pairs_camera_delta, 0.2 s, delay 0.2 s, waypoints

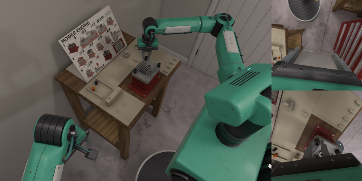R 61 -201 1116, -5 55 83, 100 -4 8, 24. L -200 210 622, -4 55 83, -57 67 -47, 110. Base. Camera 971, 4 -55 -83

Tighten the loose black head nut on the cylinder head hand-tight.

R: position x=+1 y=+0 z=+0 rotation rx=+2.4 ry=-28.2 rz=-42.8 | L: position x=-1 y=+1 z=+0 rotation rx=+0.0 ry=+0.0 rz=+0.0 | base forward=+1 left=+0 turn_left=+0.0
